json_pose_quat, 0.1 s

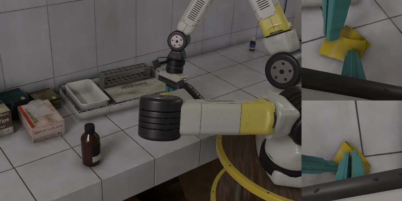R 479 -207 44, 9 19 -98, 75 -65 -6, 5. L 422 -181 20, 12 -70 -70, -99 -17 -1, 0. Camera 313 1186 841, 14 -87 -48, -98 -17 2
{"right": {"position": [0.479, -0.207, 0.044], "rotation": [0.070, -0.906, -0.410, -0.079], "gripper": 0.005}, "left": {"position": [0.422, -0.181, 0.020], "rotation": [0.247, 0.704, -0.596, 0.297], "gripper": 0.000}}

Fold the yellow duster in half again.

{"right": {"position": [0.479, -0.207, 0.042], "gripper": 0.000}, "left": {"position": [0.422, -0.181, 0.016], "rotation": [0.244, 0.706, -0.596, 0.294]}}
